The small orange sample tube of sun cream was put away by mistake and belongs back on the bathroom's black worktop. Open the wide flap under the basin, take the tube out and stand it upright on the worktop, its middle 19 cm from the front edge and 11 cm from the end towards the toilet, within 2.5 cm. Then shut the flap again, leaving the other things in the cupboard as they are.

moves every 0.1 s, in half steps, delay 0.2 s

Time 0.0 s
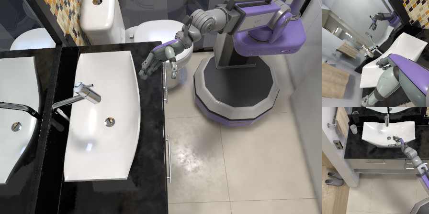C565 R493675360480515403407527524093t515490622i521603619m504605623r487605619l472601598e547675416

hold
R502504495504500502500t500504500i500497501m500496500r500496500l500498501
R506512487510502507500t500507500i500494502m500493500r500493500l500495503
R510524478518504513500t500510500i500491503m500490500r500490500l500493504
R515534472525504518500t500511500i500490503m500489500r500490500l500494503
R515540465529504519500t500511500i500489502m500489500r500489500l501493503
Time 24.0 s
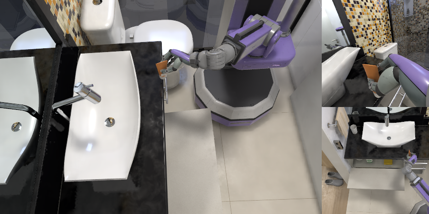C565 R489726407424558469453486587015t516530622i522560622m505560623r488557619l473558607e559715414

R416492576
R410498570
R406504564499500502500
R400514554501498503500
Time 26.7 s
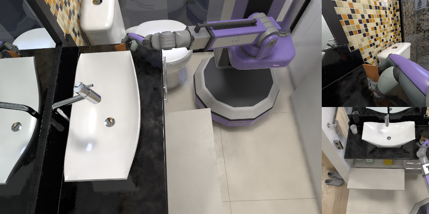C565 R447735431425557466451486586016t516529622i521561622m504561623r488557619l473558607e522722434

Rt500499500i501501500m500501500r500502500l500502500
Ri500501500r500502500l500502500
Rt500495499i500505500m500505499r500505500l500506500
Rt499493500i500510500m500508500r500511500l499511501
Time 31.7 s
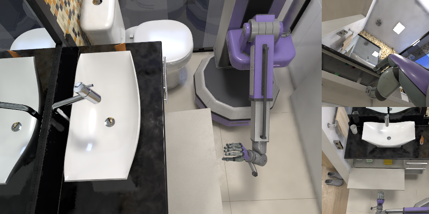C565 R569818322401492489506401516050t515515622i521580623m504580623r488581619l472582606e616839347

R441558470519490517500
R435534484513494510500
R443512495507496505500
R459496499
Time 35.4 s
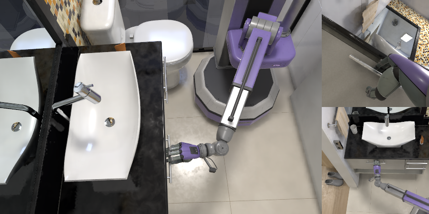C565 R500776312413546480454411499052t515515622i521581623m503584623r487584620l472582606e565775349

hold
Rm501507501
R494502499m500506502
R513502499
R537502501t500497500i500503500m500509501r500503500l500503499
R564496500500498496500t500493500i500506500m500507499r500507500l500507498
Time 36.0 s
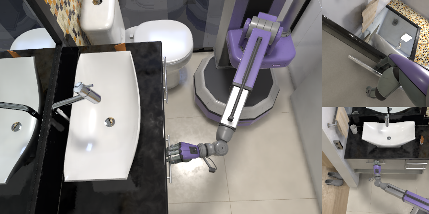C565 R500776312413546480454411499052t515515622i521581623m504583623r487580620l472582606e566775349

R580492503501498494500t500493500i500507500m500501499r500507500
R586486503501500492500m500497499
R578484502500500489500
R563484502500500489500
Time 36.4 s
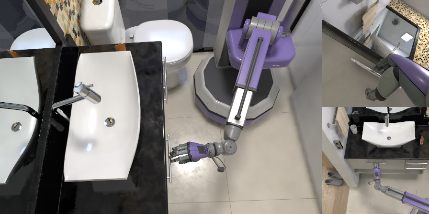C565 R515775312415549480450413498065t515509622i521588623m504590623r487587620l472588605e579772350

R543488502500500491500m500499500
R524492500
hold
hold
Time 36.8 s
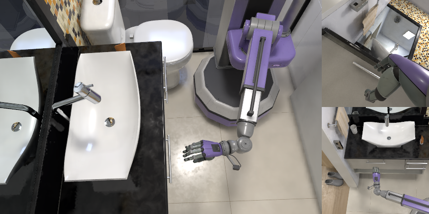C565 R526773312418554480445416498065t515508622i521588623m504588623r487588620l472588604e587767351

hold
hold
hold
R497498503
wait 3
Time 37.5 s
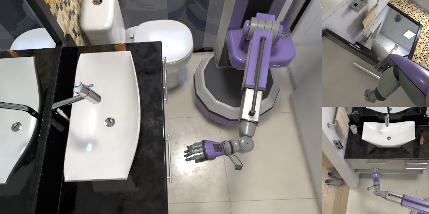C565 R525773312418554480445416498065t515508622i521588623m504588623r487588620l472588604e587767351

hold
hold
hold
hold
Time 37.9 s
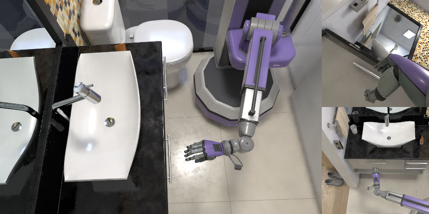C565 R525773312418554480445416498065t515508622i521588623m504588623r487588620l472588604e587767351

hold
hold
hold
hold
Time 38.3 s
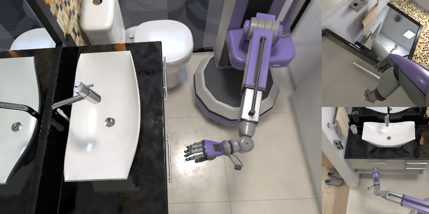C565 R525773312418554480445416498065t515508622i521588623m504588623r487588620l472588604e587767351

done
